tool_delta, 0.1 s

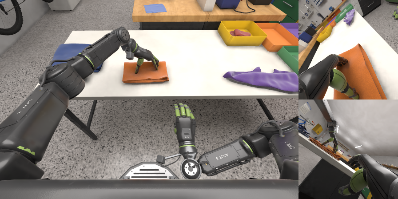R 124 515 269, -1 57 82, -1 -82 57, 80, tips 15 -1 125, 21 94 126, 4 94 125, -13 94 122, -27 92 108. L -14 479 533, 2 100 0, -96 2 -27, 96, tips 14 11 123, 21 -104 125, 4 -104 125, -13 -105 122, -28 -103 103. Base. Head 0 55. Camera 507, 0 82 57, 100 0 0

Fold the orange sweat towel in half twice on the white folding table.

R500500500500500500499t500500500i500500500m500500500r500500500l500502499 L502495501500500489500t502498501i500501501m499500500r500500500l500500500 B500500500
